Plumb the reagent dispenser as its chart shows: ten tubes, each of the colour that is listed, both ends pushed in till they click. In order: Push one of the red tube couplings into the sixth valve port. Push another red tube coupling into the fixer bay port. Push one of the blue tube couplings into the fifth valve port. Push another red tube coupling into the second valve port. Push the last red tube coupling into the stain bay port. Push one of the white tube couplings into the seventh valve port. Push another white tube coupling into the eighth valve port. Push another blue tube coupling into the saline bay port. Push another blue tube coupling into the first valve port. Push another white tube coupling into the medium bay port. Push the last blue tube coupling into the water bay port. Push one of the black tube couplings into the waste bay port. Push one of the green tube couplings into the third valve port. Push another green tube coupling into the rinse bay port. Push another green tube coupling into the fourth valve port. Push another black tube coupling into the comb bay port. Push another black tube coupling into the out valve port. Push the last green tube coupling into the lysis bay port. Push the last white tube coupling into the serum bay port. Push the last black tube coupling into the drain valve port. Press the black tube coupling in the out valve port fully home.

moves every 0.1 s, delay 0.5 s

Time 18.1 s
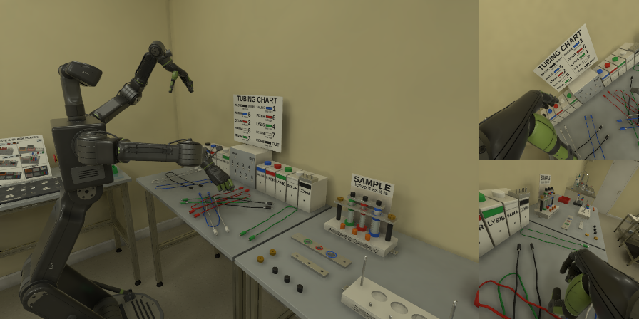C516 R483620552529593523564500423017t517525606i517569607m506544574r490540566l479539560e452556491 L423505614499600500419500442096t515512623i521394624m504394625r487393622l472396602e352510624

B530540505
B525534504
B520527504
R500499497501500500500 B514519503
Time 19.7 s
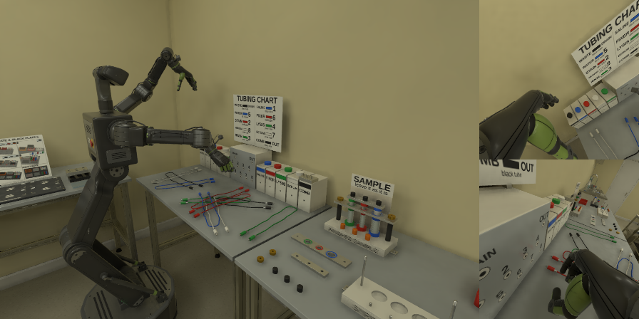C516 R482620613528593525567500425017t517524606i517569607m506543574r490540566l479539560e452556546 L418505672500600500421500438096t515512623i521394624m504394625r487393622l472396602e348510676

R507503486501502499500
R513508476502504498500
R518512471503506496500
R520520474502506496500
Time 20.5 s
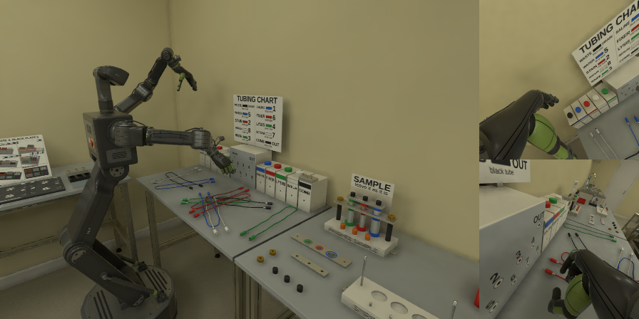C516 R486622605531591526563500422017t517524606i517569607m506543574r490540566l479539560e453559538 L418505672500600500421500438096t515512623i521394624m504394625r487393622l472396602e348510676

hold
hold
hold
R502504502497500498500t500504500i500496500
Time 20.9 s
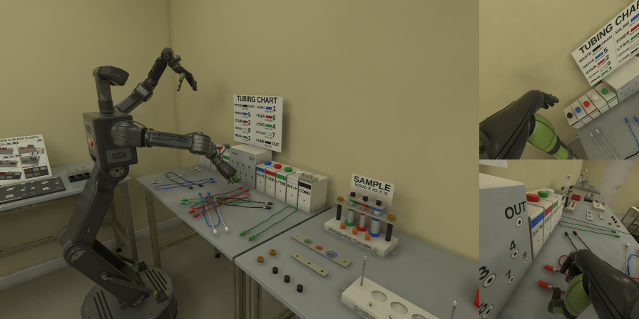C516 R494632599536590526559500419017t517524606i517569607m506543574r490540566l479539560e453562537 L419505672500600500421500438096t515512623i521394624m504394625r487393622l472396602e348510675

R505510505494499496500t500504499i500496499m500500499r500500499l500500499
R505513507493498495500t500503500i500497500m500501500r500501500l500499500
R505512506494498495500t500504499i500496499m500500499r500500499l500500499
R505513504t500501501i500499501m500500501r500500501l500500501
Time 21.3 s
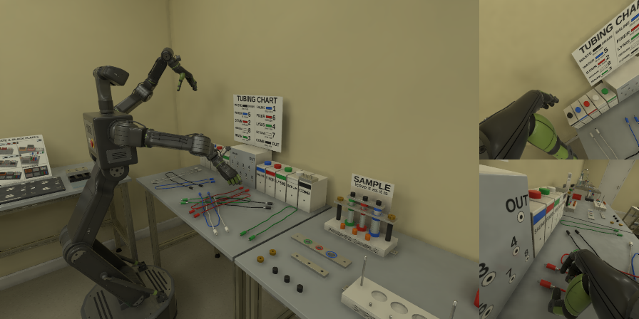C516 R494634599536590526559500419017t517524606i517569607m506543574r490540566l479539560e452563537 L418505672500600500421500438096t515512623i521394624m504394625r487393622l472396602e348510676

R505513503499500499500t501503499i501496499m500500499r500500499l500500499 L498499499
R504510502t500499501i500501501m500500501r500500501l500500501
R503506501
hold
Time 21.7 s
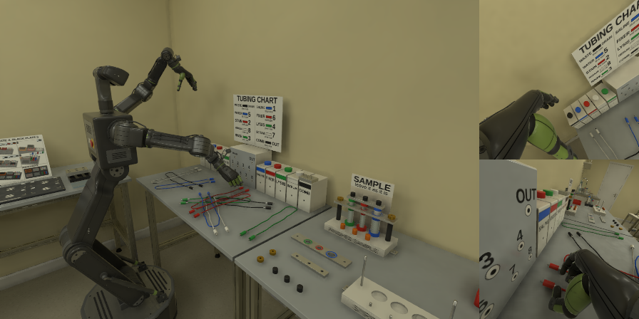C516 R497638601540589520560490421012t517528606i517566607m506544574r490540566l479539559e451567545 L418505672500600500421500438096t515512623i521394624m504394625r487393622l472396602e348510675

Rt500499500
hold
hold
Rt500505500i500495500
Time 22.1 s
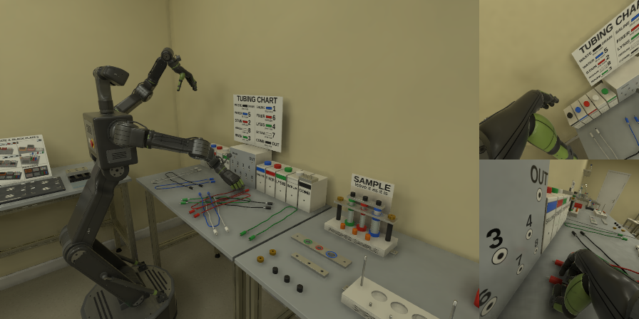C516 R499644602541589518560488421008t518530606i518564608m506544574r490540566l479539559e450570548 L418505672500600500421500438096t515512623i521394624m504394625r487393622l472396602e348510676

hold
Ri500494500
Ri501494500
Rt500501500i501494500
Rt500499499i500498498r500500499l500500499
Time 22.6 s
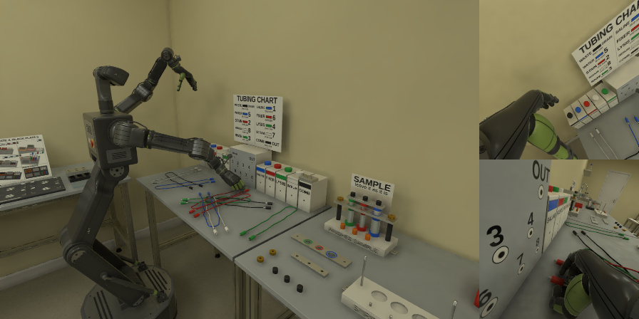C516 R499644603541589518561488421007t517531607i518563608m506544574r490540567l478539560e450570548 L418505672500600500421500438096t515512623i521394624m504394625r487393622l472396602e348510676

Rt501504497i501495496m500500497r500500497l500500498
Rt501509494i501492494l501500497
Rt501510495m500500497r500500497
Rt501511495i502490495m500500497r500500497l501501497
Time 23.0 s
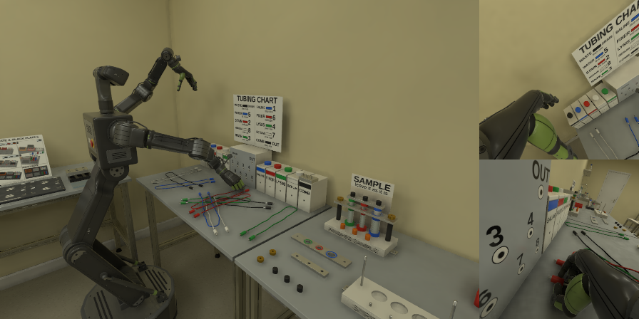C516 R499644603541589518561488421002t517533607i518558609m506543574r490540567l478539560e450570548 L418505672500600500421500438096t515512623i521394624m504394625r487393622l472396602e348510676

Rm500500497r500500497
Rt500507497i501492497m500500497r500500497l500500498
Rt500504498i501495498m500500497r500500497l500500498
Rm500500497l500500498
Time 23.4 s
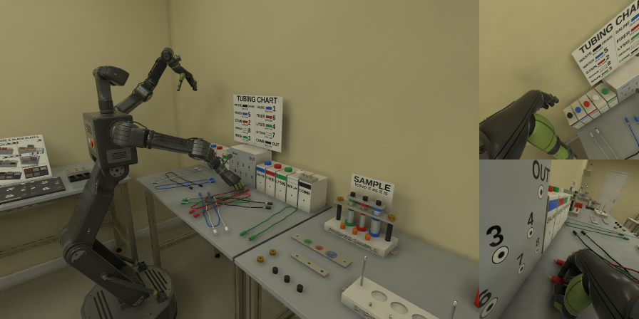C516 R499644603541589518561488421002t518534606i518557607m506544571r490540563l479539557e450570548 L418505672500600500421500438096t515512623i521394624m504394625r487393622l472396602e348510676

Rm500500497r500501497l500501498
R499494500t500507497i501493496m500500497l500501498
R499486500t501508496i502492495m500501498
R498473501m500501498r499501499l500501499e504484496
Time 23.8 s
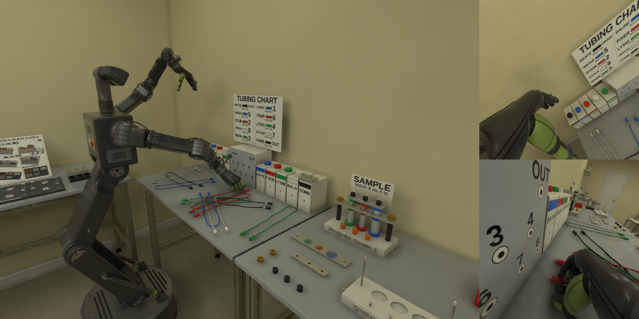C516 R499644603541589518561488421001t518534606i518557608m506544568r490540560l479540554e450570548 L418505672500600500421500438096t515512623i521394624m504394625r487393622l472396602e348510676

R495461502501500500500t501509495i502490495l500501499e506476495
R489457503504500503500t501510495r500501499
R482461505509500507500t501511495i501489494r500502499
R477472507513500510500t501513493i501487492
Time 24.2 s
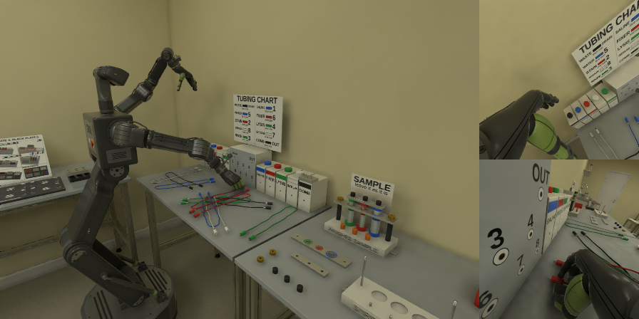C516 R499642603541589518561488421002t518534606i519557608m506544564r490541557l478541552e450569547 L418505672500600500421500438096t515512623i521394624m504394625r487393622l472396602e348510676

R475487508515500512500t502514492i502486491
R475501510517499513500t502516491i501485490
R476510512517499514500t502517490i501484489
R484516516515500513500e499508494
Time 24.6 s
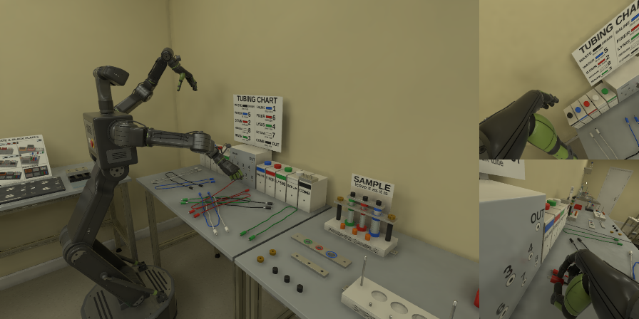C516 R495625605537590524561496421002t518534606i520557609m506545563r490542556l478542551e453559541 L418505672500600500421500438096t515512623i521394624m504394625r487393622l472396602e348510676

R496522520512500510500t502515492i503486491
R505521519509500506500t502516491i503485490
R508515514
R506507508
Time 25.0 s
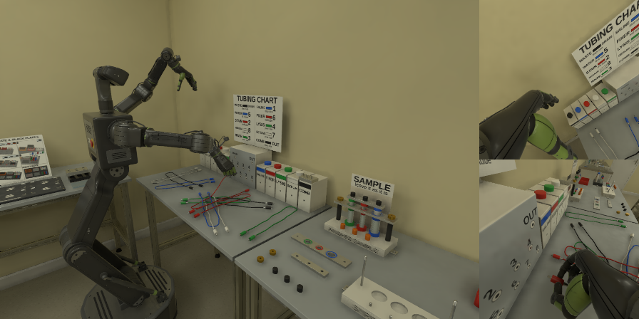C516 R484624610520587546560526424002t518534606i518557608m506545563r490543556l478542551e453560533 L418505672500600500421500438096t515512623i521394624m504394625r487393622l472396602e348510676

R502501503t501515492i502485491
R500499500500500500500t501510495i501489494
Rt501508496i501492495
hold
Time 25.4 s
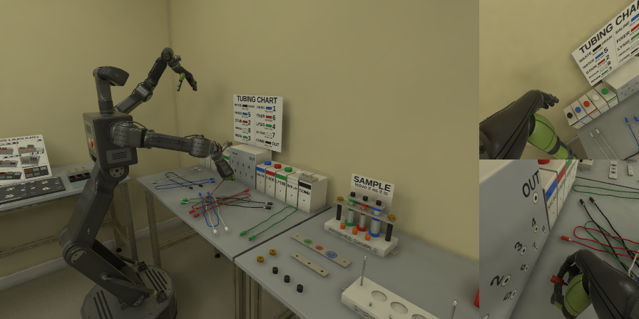C516 R485633618512581557556542429002t518534606i519557609m506545563r490543556l478542551e452565536 L419505672500600500421500438096t515512623i521394624m504394625r487393622l472396602e348510675

hold
hold
hold
hold
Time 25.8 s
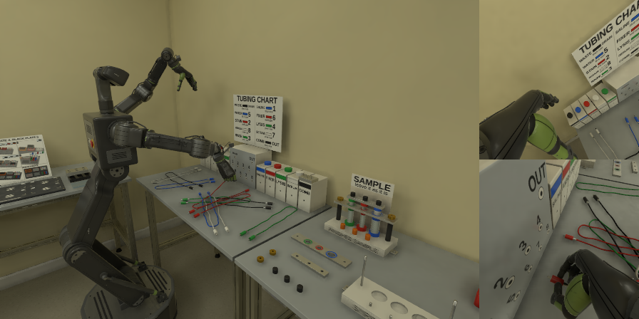C516 R486634619511581557556542429002t518534607i518557609m506545563r490543556l478542551e452565537 L418505672500600500421500438096t515512623i521394624m504394625r487393622l472396602e348510675

hold
R504499504499499501500
R511500508498499502500
R513500511498499503500
